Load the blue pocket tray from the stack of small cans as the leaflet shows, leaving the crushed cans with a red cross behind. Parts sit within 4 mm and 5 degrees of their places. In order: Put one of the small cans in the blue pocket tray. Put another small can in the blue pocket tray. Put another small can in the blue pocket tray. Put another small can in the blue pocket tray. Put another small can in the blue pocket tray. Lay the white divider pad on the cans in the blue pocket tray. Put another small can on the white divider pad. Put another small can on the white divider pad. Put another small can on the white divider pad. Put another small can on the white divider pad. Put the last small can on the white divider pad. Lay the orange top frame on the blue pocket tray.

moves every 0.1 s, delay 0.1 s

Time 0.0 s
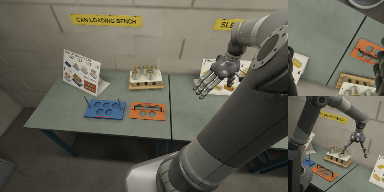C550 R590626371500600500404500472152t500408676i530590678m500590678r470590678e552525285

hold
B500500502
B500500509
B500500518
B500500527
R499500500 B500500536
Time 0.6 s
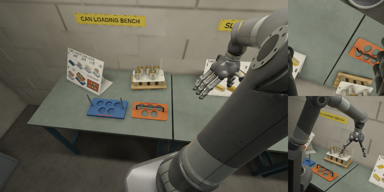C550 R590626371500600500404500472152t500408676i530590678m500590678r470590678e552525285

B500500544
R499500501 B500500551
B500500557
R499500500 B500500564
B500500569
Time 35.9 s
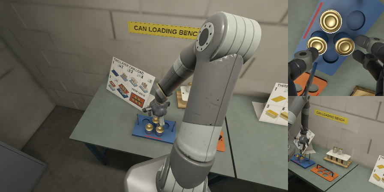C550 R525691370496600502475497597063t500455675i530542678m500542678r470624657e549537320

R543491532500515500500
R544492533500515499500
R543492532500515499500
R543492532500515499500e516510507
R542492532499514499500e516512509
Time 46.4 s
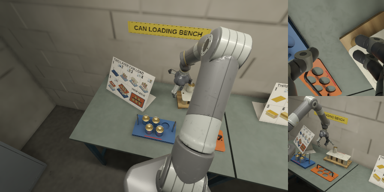C550 R566679416499600500566500575063t500456675i530542678m500542678r470625657e559554337

R542491530
R541492530
R541493530
R537498526
R531504522
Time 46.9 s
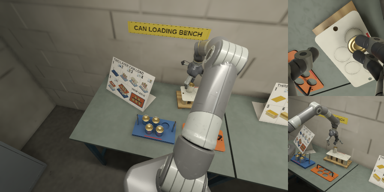C550 R588675433499600500566501575063t500456675i530542678m500542678r470625657e567570345

R519510514
R509512506
R502508501
R500502500
hold
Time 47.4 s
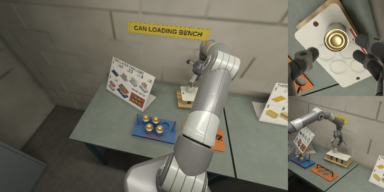C550 R596680438499600500566500575063t500456675i530542678m500542678r470625657e569577349

hold
R500505500
R500512500
R500520500
R500523500t500503500i500497500m500497500
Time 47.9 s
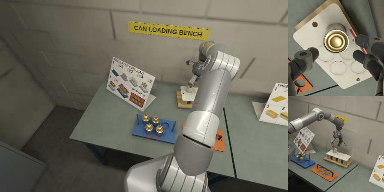C550 R596683438500600500566500575063t500456675i530542678m500542678r470625657e569579350

R500519500t500505500i500495500m500496500r500499501
R500512500t500503500i500497500m500497500r500500499
R500506500t500510500i500490500m500490500
R499503499t500504500i500496500m500497500r500500499
Rt500513497i500489497m500490498r500499501
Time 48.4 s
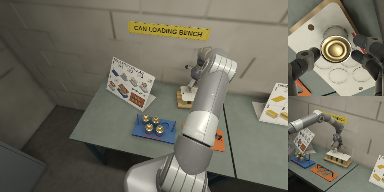C550 R596691438500600500566500575051t500462676i530536678m500536678r470621660e569582351

R500500500t500505500i500495500m500495500r500504496
Rt500499500m500500501
Rt500507499i500494499m500495499r500503497
R500499500t500518495i500488497m500488497r500499500
R500494500t500526492i500483495m500482495r500496503
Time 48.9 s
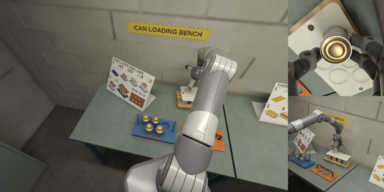C550 R596691438500600501566500575045t500465675i530531678m500533678r470619662e569582351

R499487499t500524492r500495504
R495479493t500524492i500480494m500481495r500496503e501482491
R489476485500499500500i500481494r500497502
R481482475500497500500t500522493m500482495
R473492466499495500500r500499501
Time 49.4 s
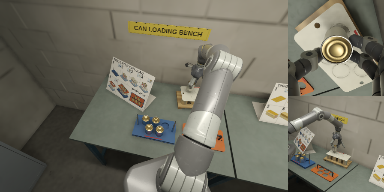C550 R592682433500600501565499576041t500467675i530531678m500532677r470608670e568570344

R470499462499494500500i500482495m500483496
R470502461500493501500t500521494
R471503460500492501500
R470503460499492500500
R469502461499492500500
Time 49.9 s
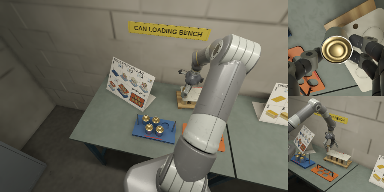C550 R576683412500600501554499584041t500467675i530531678m500532678r470608670e563552333

R469503462499491501500t500520494i500483495m500484496
R471503461499492501500i500484495m500485496e493482482
R471503461499492500500t500519494e492483482
R470503461499492500500
R469503461499492501500
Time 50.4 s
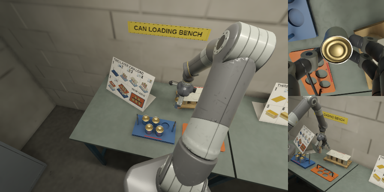C550 R560685391500600501540499592041t500467675i530531678m500532678r470608670e557542323

R470503461499492501500
R472505462499493500500
R474514466500495500500
R478522473500497501500
R488516485499498501500
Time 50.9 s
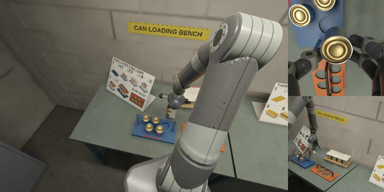C550 R545690371500600501529499596041t500467675i530531678m500532678r470608670e551537319

R497505495
hold
hold
R500506500
R500515500
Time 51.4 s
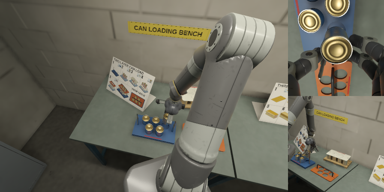C550 R543693368499600500528500596041t500467675i530531678m500532678r470608670e551538321

R500525500501500500500
R500531499
R500529499501500500500
R501523500
R500517500
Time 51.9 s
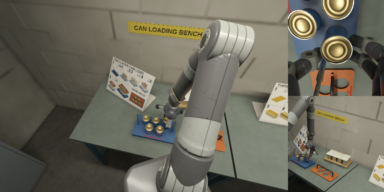C550 R543707368499600501527500596041t500467675i530531678m500532678r470608670e550547332

R500514500
R500508500
hold
hold
hold
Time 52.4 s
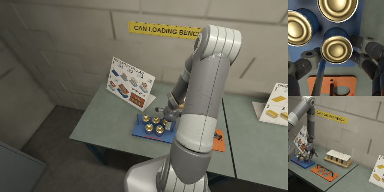C550 R543712368499600501528499596041t500467675i530531678m500532678r470608670e549550336

Rt500516495i500489497m500489497
Rt500504501i500499501m500500501r500501499
Rt500471505i500532503m500532503r500505496
Rt500436495i500562496m500562496r500507494
Rt500426486i500571488m500577483r500509492
Rt500437478i500558480m500557481r500507493
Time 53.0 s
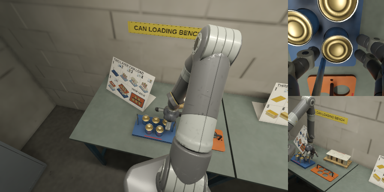C550 R543712368499600501528499596117t500432679i530571681m500572680r470613666e549550336

Rt500463481i500533484m500530485
Rt500481488i500518489m500514491
Rt500491493
Rt500495496
Rt500496497
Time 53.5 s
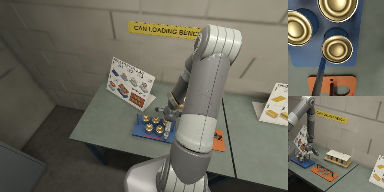C550 R543712368499600501528499596152t500383658i530618661m500618661r470618661e549550336

Rt500498498
R500495500
R500488500t500503503i500498501m500498501r500498501
R501478501t500511510i500489507m500489507r500489507
R504469503i500487508m500487509r500488508
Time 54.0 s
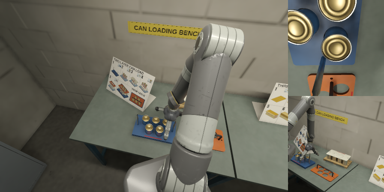C550 R543709368499600501528499596152t500382657i530617661m500617661r470617661e550546331

R510466508500504500500t500514511i500489507m500488508r500489507
R517469514500508500500t500514510i500491506m500490507r500491506e513488478
R519478517499513501500t500507505i500494504r500492505e512494487
R518487517499516501500t500507504i500494504m500494504r500494504e506499496
R515492515500517500500i500495504m500494504r500494504e502501500
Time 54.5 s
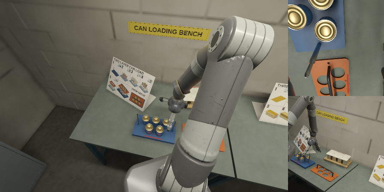C550 R550693375499600501542499591152t500398670i530602671m500602672r470602671e554540322

R512495512500518500500t500503502i500495503
R512497511500518500500t500503502i500499501m500498501r500498501
R513497512500518500500t500499499i500498501m500499500r500498501
R512498512500517500500t500501500
R512498511500517499500i500498501
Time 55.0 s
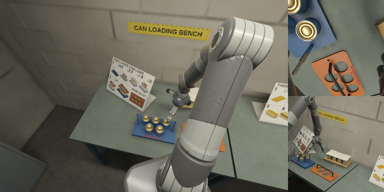C550 R557691382499600501570500571152t500401672i530598674m500597674r470597674e554541324

R512499511500518499500
R513499512500518500500
R513499512500517500500
R513499511500517500500
R512499511500517500500
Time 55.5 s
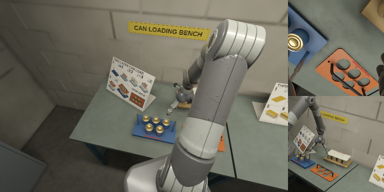C550 R564690388500600501590500544152t500402672i530597675m500597674r470596675e554544327

R512499511501517500500
R513499512501518499500
R512499511500518499500
R512499512500517500500e503506506
R513499512500517500500
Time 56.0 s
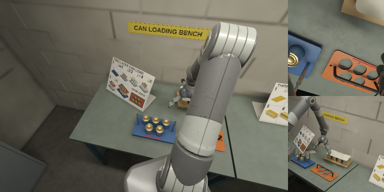C550 R571690394501600501599499511152t500402672i530597675m500597674r470596675e554547331

R513499511500517500500
R512499511500517500500
R512499511500518500500
R512499512500518500500
R513499512500517500500
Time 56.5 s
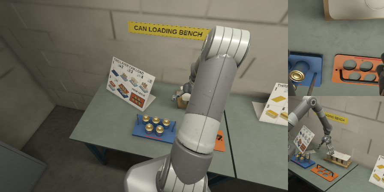C550 R578689400500600500597500477152t500402672i530597675m500597674r470596675e554551335

R513499512501517499500
R512500511501517499500
R512499511500517500500
R513499511500518500500
R513499511500518500500
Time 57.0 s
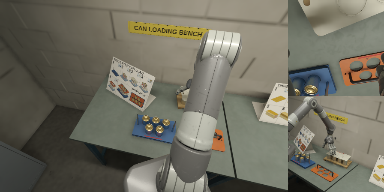C550 R585689407501600500584500446152t500402672i530597675m500597674r470596675e553555340

R512499512500517500500
R512499512500517500500
R513499512501517500500e503509506
R513499511501518500500e504509506
R513499511500518499500e502510507
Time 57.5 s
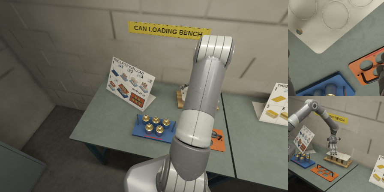C550 R592688413500600500561500421152t500402672i530597675m500597674r470596675e554561344

R512499511500517499500e501511508
R512499512500517500500e501511508
R513499511501517500500
R513499511501517500500
R512500511500518500500
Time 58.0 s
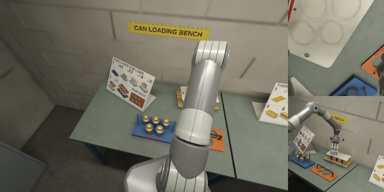C550 R599688420500600500531500405152t500402672i530597675m500597674r470596675e555567348

R513499513500518500500
R515500514500517500500
R518503516501515500500
R520509518501513499500
R516513515500509499500
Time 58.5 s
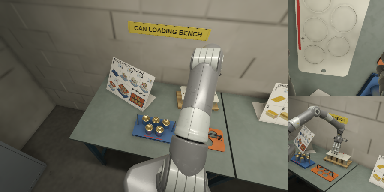C550 R607689428500600500499500400152t500402672i530597675m500597674r470596675e558579354

R509514508
R503509502501500500500
hold
hold
hold
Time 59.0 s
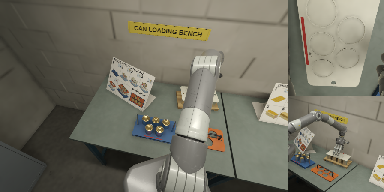C550 R611693431501600500494500400152t500402672i530597675m500597674r470596675e560584356

R499506500t500498499i500498501r500499501
R499512500t500501501m500498501r500498501
R499519500m500498502
R499523500500501501500t500498499i500501500m500501499
R500521500t500504502i500496502m500498501r500496502
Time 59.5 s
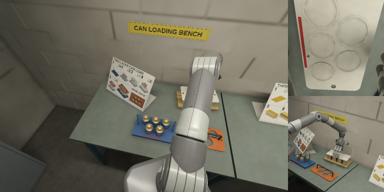C550 R610700431500600500494500400152t500402673i530595675m500596675r470595676e561589357

R501514500t500501501i500499500m500499500r500500501
R500506500t500506503i500497501m500496502r500498501
Rt500512505i500494502m500493503r500495502
Rt500499500i500501500m500500501r500501499
Rt500500501i500499501m500500501r500499501
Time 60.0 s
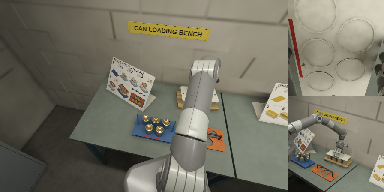C550 R610705431500600500493500400152t500409676i530591677m500591677r470591678e561591357

Rm500500501r500501500
Rt500503501i500497501m500496501r500497501
Rt500507503i500498501m500496502r500497501
Rt500504500m500496500r500496500
Rt500503501i500497501m500498501r500498501
Rt500510504i500492503m500494503r500494503
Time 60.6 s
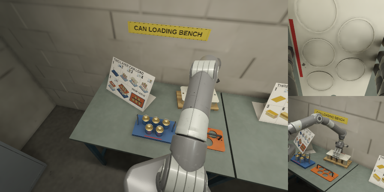C550 R610705431500600500493500400152t500410677i530590678m500589678r470589678e561591357

Rt500520507i500488504m500490504r500490504
Rt500522507i500488504m500488504r500488504
Rt500524507i500487504m500487504r500487504
Rt500525507i500487504
hold
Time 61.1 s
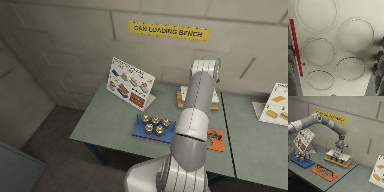C550 R610705431500600500493500400151t500412678i530587679m500587679r470587679e561591357

Ri500487504
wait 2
R500494500
R499485500
R498472499
R495462496500499500500
R487460490500496500500
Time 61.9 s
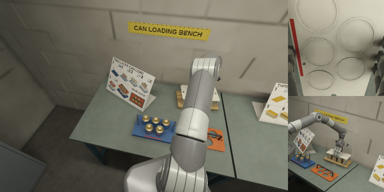C550 R610696430500600500494500400151t500412678i530587679m500587680r470587679e559583355

R478465483499492500500
R474476482499487500500e486463484
R475486483500483500500e491470485
R480493485499482500500e493478487
R482495487499482500500
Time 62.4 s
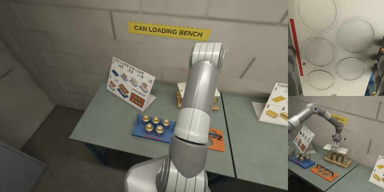C550 R598682422500600501516501401151t500412678i530587679m500587680r470587679e552564347

R482497488499481500500
R483498488499481500500
R483498488500482501500
R483498487500483501500
R483498487499482500500
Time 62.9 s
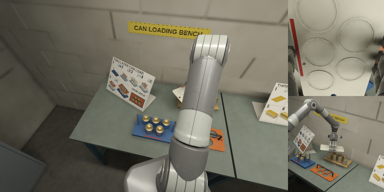C550 R589681415500600501550501413151t500412678i530587679m500587680r470587679e550556341

R483499488499482500500
R483499489500482501500
R484498488500482501500
R483498487499482500500
R483499487499482500500
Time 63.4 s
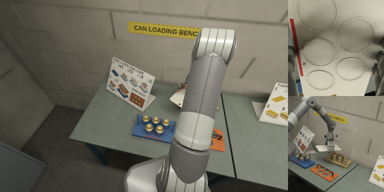C550 R580681408499600500577501436151t500412678i530587679m500587680r470587679e548550336

R482499488500482500500
R483498488500482500500
R483498487500482501500
R483499488500482501500
R484499488499482500500
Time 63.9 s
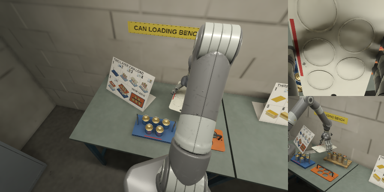C550 R570680402499600500594501466151t500412678i530587679m500587680r470587679e547545331

R484499488499482500500e500492490
R483498488500482500500e501492489
R483498487500483500500
R483499487500482501500
R483499488499482501500
